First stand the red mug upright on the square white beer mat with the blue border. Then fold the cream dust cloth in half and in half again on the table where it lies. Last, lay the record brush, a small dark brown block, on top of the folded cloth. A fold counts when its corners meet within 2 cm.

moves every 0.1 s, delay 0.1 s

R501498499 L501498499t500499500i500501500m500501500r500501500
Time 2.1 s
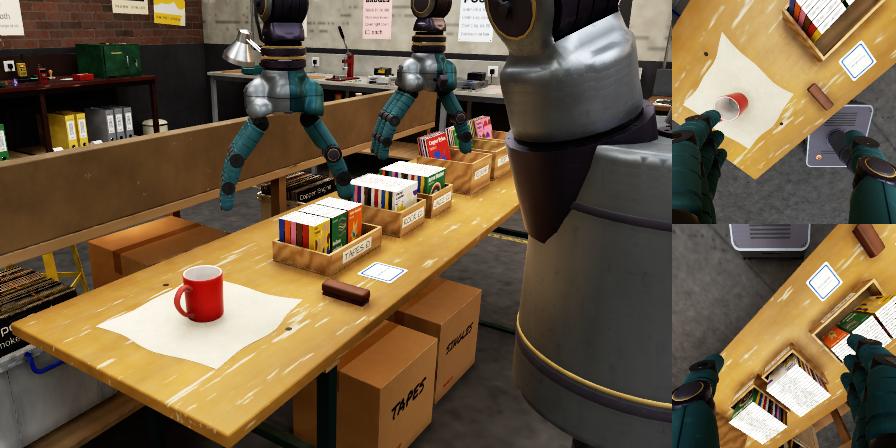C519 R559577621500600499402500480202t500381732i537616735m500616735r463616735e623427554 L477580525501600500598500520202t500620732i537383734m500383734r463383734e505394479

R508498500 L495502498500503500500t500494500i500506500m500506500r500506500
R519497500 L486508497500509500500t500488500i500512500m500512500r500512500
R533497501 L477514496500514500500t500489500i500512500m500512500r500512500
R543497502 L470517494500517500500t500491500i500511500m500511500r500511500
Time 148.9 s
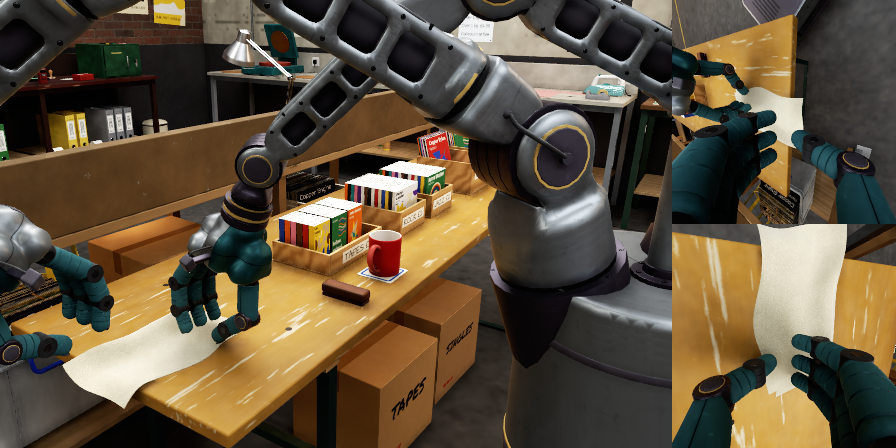C519 R443637495468594514423466554024t500473732i537525735m500525734r463525735e557485467 L401610443532582547455557431024t500527732i537475735m500475734r463475735e467478414

R501498499
hold
L501498500500500500500
L501504501501500499500t500506500i500494500m500495500r500494500
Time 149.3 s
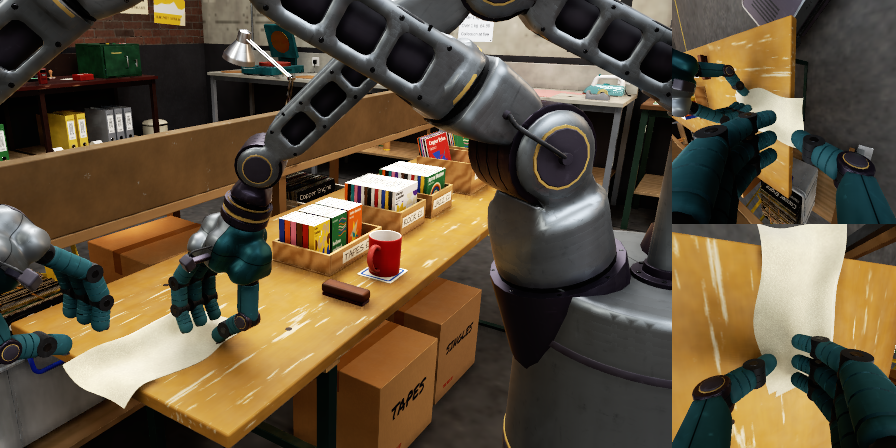C519 R443637495468594514423466554024t500473732i537525735m500525734r463525735e557485467 L401610443532582548454558432024t500527732i537475735m500475734r463475735e467478414

L501515502503500498500t500511500i500489500m500489500r500489500
R501499500 L501528503505500497500t500516500i500484500m500484500r500484500
L501538504506500496500t500516500i500485500m500485500r500485500
L502543506507499496500t500511500m500490500
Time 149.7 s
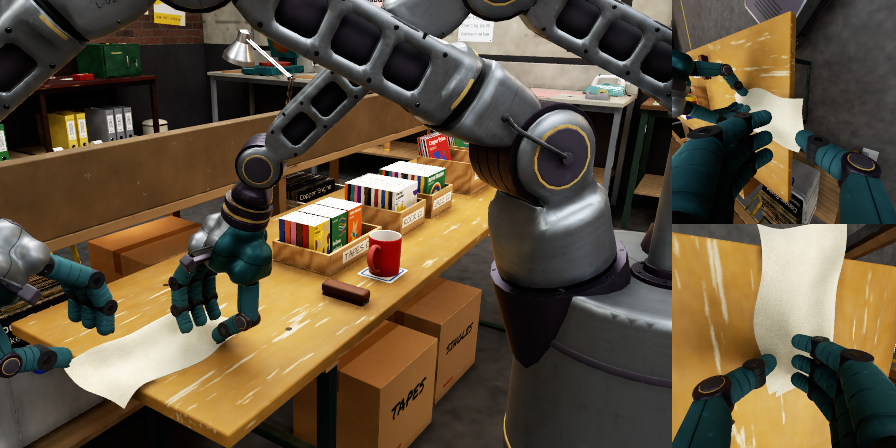C519 R443637495468594514423466554024t500473732i537525735m500525734r463525735e557485467 L401616444535579550456561434043t500537732i537465735m500465734r463465735e464485413

L503544508508499496500
L506541508506499497500
L507537509503499499500
L507529510
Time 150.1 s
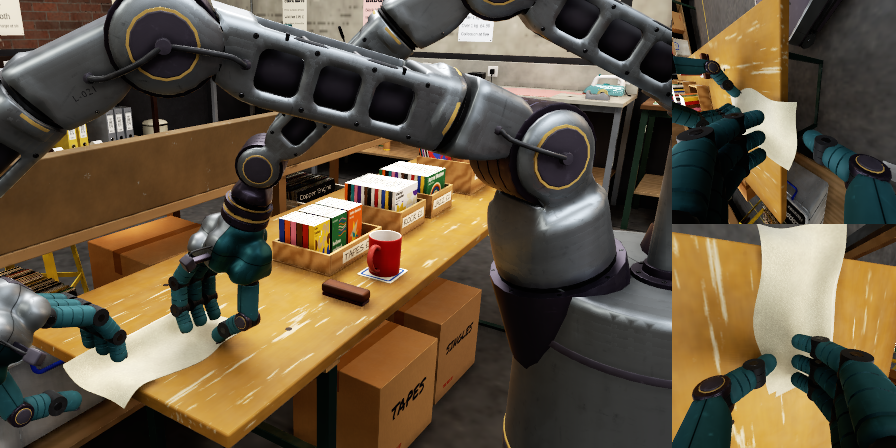C519 R443637495468594514423466554024t500473732i537525735m500525734r463525735e557484467 L402635447540571558461570441063t500547732i537455735m500456734r463455735e456505409

L506521508
L505512504
L503504501
hold
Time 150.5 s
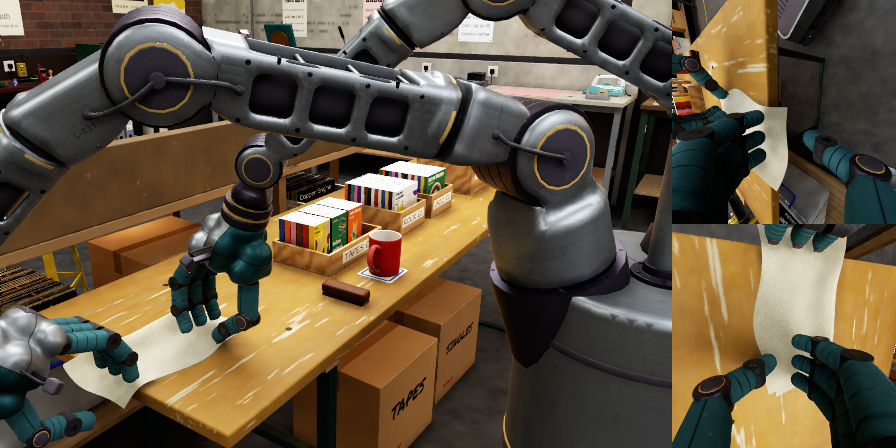C519 R443637495468594514423466554024t500473732i537525735m500525734r463525735e557485467 L404645451540570559461571441064t500548732i537455735m500455734r463455735e455511409

R501498499
Rt500498501
L503497503
L509497511
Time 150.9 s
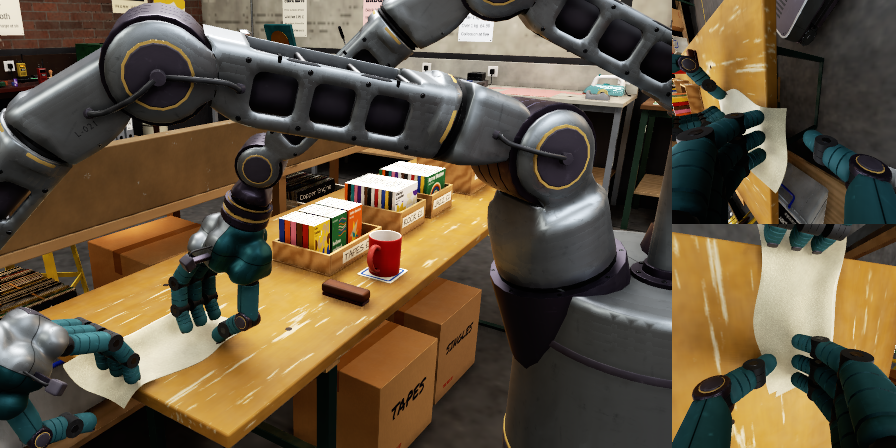C519 R443637495468594514423466554024t500473732i537525735m500525734r463525735e557485467 L404645451539571559461571441064t500548732i537455735m500455734r463455735e455510409

L513496518
R501499500 L515496520
L513493517
L511489515
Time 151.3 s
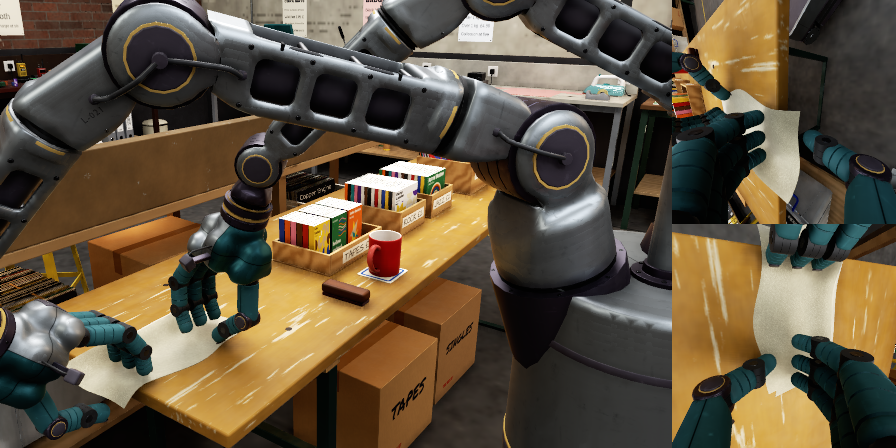C519 R443637495468594514423466554025t500472732i537525735m500525734r463525735e557485467 L408645458539571559461570441064t500548732i537455735m500455734r463455735e456506411

R501499499 L508486510
L505484505
Rt500499501 L502485500
L501486499
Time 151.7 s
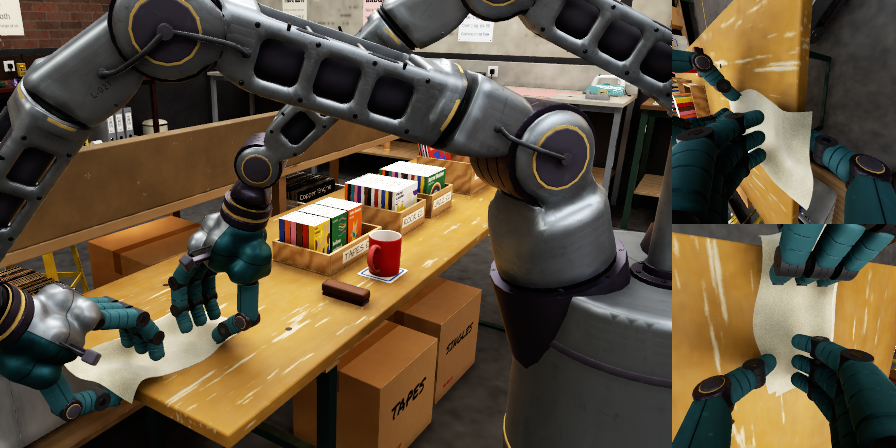C519 R443637495468594514423466554024t500472732i537525735m500525734r463525735e557485467 L411641462539571558461570440064t500548732i537455735m500455734r463455735e457499413

L501489499
Rt500499500
hold
hold
